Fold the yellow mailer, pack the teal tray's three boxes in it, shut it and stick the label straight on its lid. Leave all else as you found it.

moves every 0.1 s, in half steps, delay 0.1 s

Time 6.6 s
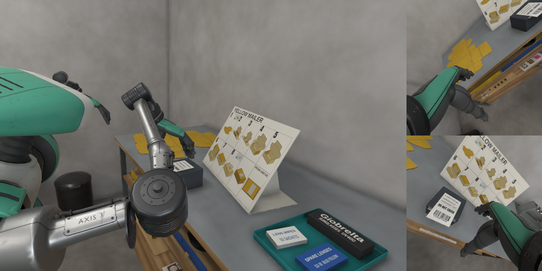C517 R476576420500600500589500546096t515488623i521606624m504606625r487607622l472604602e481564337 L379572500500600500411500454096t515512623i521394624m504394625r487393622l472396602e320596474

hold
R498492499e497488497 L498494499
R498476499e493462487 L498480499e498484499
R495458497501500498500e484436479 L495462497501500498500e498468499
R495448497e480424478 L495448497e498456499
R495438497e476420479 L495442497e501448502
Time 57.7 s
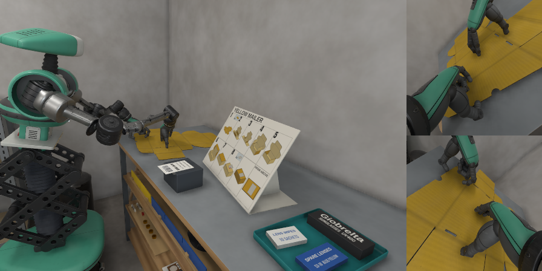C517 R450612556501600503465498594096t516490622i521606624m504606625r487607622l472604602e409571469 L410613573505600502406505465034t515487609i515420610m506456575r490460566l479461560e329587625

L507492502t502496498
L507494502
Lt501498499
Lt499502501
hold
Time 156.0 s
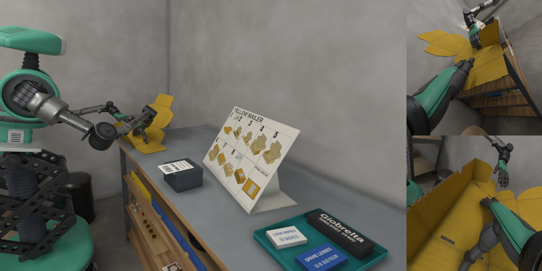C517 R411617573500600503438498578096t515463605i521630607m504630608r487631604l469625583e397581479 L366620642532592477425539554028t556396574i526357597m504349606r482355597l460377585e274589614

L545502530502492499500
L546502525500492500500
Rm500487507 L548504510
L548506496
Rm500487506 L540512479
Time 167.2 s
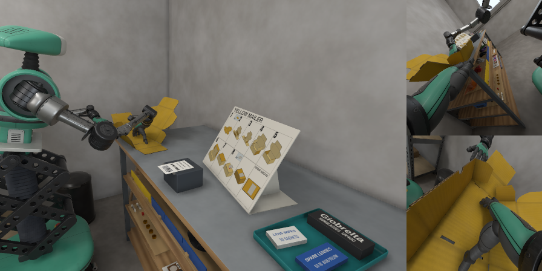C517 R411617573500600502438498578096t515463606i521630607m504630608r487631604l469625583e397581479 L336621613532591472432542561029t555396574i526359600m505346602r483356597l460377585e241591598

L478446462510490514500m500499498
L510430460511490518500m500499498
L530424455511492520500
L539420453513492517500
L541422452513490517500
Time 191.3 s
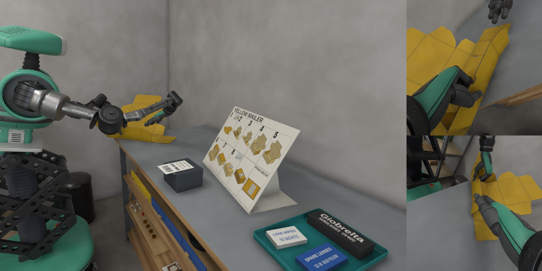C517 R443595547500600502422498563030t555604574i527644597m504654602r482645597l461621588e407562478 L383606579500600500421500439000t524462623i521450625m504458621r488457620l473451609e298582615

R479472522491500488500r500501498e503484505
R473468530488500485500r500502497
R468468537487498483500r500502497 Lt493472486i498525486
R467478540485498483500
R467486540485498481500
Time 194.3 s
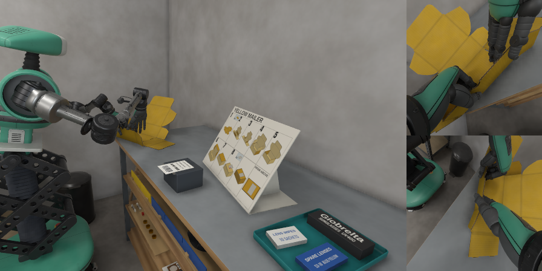C517 R417597544521592468453539579030t555604574i527644597m504654602r482642601l460621587e405568464 L384606577500600500421500439000t520464624i521452625m504456621r488457620l473451609e300583614

Lt497470486i498523487
Ri502501499
Ri502501499
hold
hold
R491500488500506500500 L504506499t498469485
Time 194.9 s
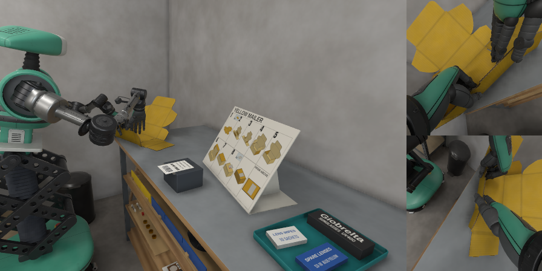C517 R416597542520592467456539581030t555604574i526643597m504654602r482642601l460622587e405569462 L384606577500600500420500439000t520465624i520453624m503456621r488457620l473451609e301583614

R481500476500512500500 L505506497501502502500
R476500471500514500500l500502497 L507504494501504502500
R478500471501514502500 L507504494500506500500
R479502474501514502500i504500500 L507504494498510501500t500468485r500501499
R480502478500514500500l499502498 L507504494498514501500
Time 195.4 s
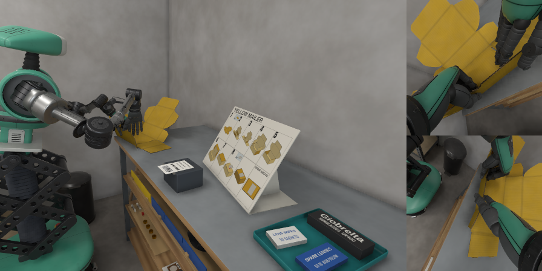C517 R412597536516592465466538586030t555604574i525643597m504654602r482642601l461622587e404569456 L386606576500600500418500442000t519466624i520454624m503455622r488457620l473451609e302583614

R480500480500514500500i505500501 L507504496500518500500
R480500480501514502500 L509504496500520500500
R478502481499512502500l500501498 L509504496500518500500
R478502481498512501500i505498502 L507504496500518500500t501468485m502505497
R478502481500512500500i505497503l500499500 L505504497499518502500
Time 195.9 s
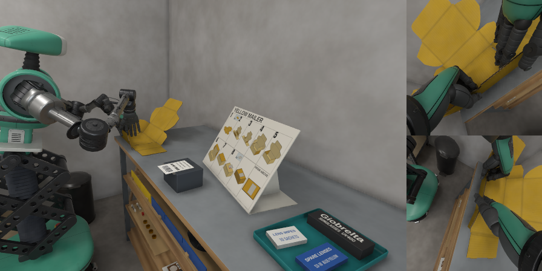C517 R407598531511593464478538590031t555604574i526644596m504654602r482642601l460623585e402570449 L387606574500600500411500455000t519466624i520454624m503455622r488457620l473451609e300582615

R478502481500514500500l500499501 L507504496499518502500
R477502483498514501500i505498501 L507502496500518500500t501468485i498521488m500507496
R478502485499512502500i505499501 L507502496500518500500
R480500487499512502500 L507502496500520500500
R480500489500512500500i504498502 L507502496500518500500t503467484i498520488m502505497e498488509
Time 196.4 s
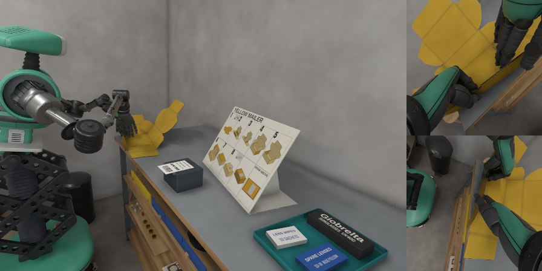C517 R401598526505593463492537592031t555604574i527644596m504654602r482642601l460623585e400569443 L389606573500600500404500473000t519466624i520454624m503455622r488456620l473451609e299581616

R487500491 L506502498501510502500
hold
R498500501498498501500i503498502 L501502502498500501500m500506496
Ri503498503
hold
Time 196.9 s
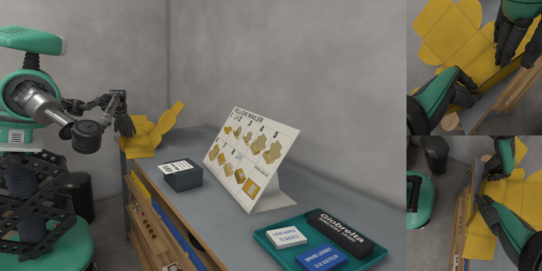C517 R399598525504593463497537593030t555604574i528644596m504654602r482642601l460623585e399569441 L389606572500600500402500480000t520466624i521454624m505455622r488456620l473451609e299579618

Lm499508495r501501500
R499502498i503498502
hold
R500500500
R506490498502496501500i503499501 Lt503467484m499509494
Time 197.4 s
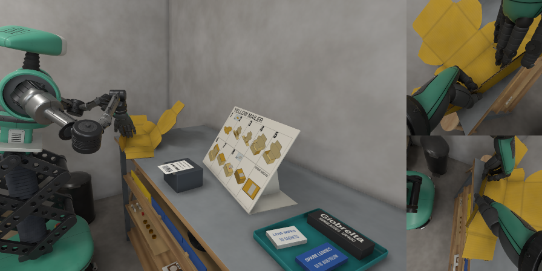C517 R399598525504593463497537593030t555604574i528644596m504654602r482642601l460623585e399569441 L389606572500600499402500480000t520466624i521454624m506454622r489456620l473451609e298579618

R512478499507494502500i502499501
R518464497513492503500i502499501
R521456494516490504500i499499501 L500502500t504467484m500508495r500502499
R520466489520486507500i498500500
R517484479525484508500i497501499
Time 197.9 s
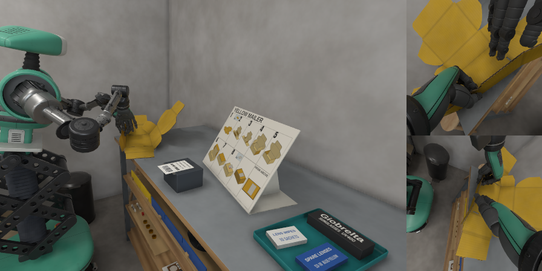C517 R403590524503596472490528595030t555604574i529642598m504654602r482642601l460623585e399566438 L389606572500600499402500480000t520466624i521454624m505455621r488456620l473451609e299579618

R508502467527484508500
R498512459527484508500e454448411
R491522457527482508500
R488526455527482509500
R484532453525482510500 Lt505468485i498519489
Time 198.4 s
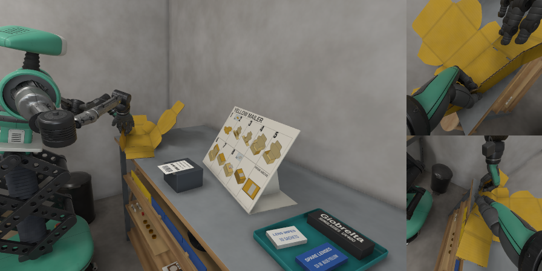C517 R403592516499600496473503596030t555604574i527644597m504654602r482642601l460623585e390555418 L390606572500600499402500480000t521466624i521454624m505455621r488456620l473451609e299579618

R480534454525484508500
R474538457527484508500
R472538462527486508500
R461538469527488509500
R448540474528492511500
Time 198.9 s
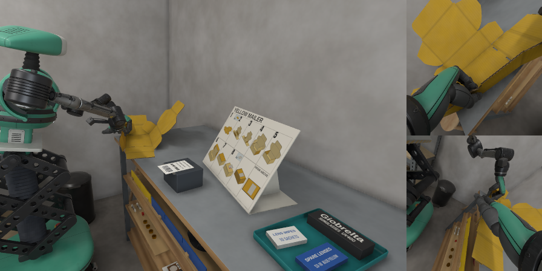C517 R397601507492598517461481590030t555604574i527644597m504654602r482642601l460623585e380526409 L389606572500600499402500480000t521466624i521454624m505455621r488456620l473451609e299579618

R440546485528498511500
R445550494526500512500
R463556501517504508500
R485556504507508502500
R495548503502510499500 Lt506468484m500508494
